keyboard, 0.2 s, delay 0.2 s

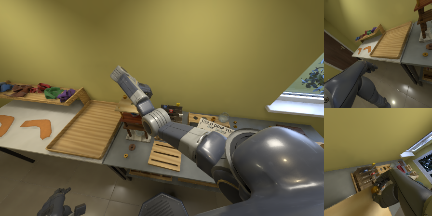R -112 473 551, 0 100 1, 89 -1 46, 15, tips 15 31 124, 24 63 126, 5 60 124, -10 43 56, -22 42 51. L -382 607 28, -9 99 10, 67 13 -73, 96, tips 15 12 123, 21 -106 124, 4 -106 125, -13 -107 122, -28 -104 102. Base. Head -26 46. Camera 861, 0 72 70, 100 0 0

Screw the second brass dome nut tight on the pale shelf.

R> d1 q17 z8 thumb 0 -3 0 index 0 3 0 middle 0 4 0
